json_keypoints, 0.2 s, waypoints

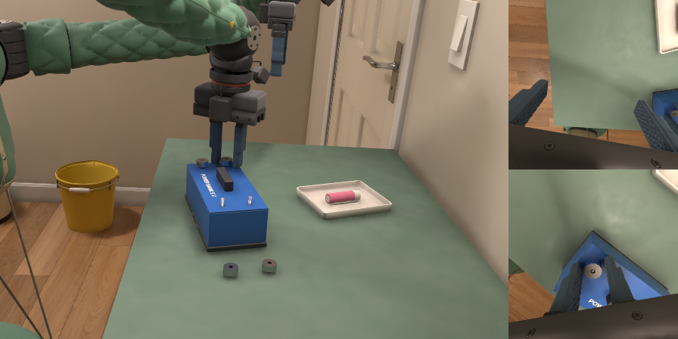R 689 -124 82, 0 0 -100, 96 -27 0, 30. L 751 96 208, 0 0 -100, 0 -100 0, 110. Camera 811 -984 416, -8 92 -38, 99 11 7
{"right": {"points": [688.8, -124.0, 202.1, 664.9, -116.9, 82.1, 712.6, -130.3, 82.0]}, "left": {"points": [751.1, 95.7, 327.8, 750.9, 30.9, 207.7, 750.9, 160.9, 207.9]}}

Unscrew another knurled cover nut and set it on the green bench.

{"right": {"points": [688.5, -124.5, 202.7, 670.2, -107.5, 82.7, 706.8, -140.8, 82.6]}, "left": {"points": [751.1, 95.9, 327.8, 750.9, 31.2, 207.7, 750.9, 161.2, 208.0]}}
